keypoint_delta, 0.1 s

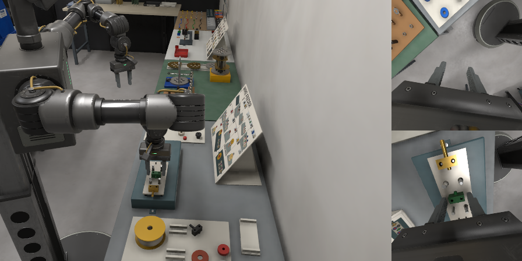R -120 764 879, 0 100 0, -100 0 2, 47. L -333 642 1399, 0 100 0, -77 0 -63, 50. Camera 1705, 2 54 84, 100 -4 0

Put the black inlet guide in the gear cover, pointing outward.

R500483500 L500500500
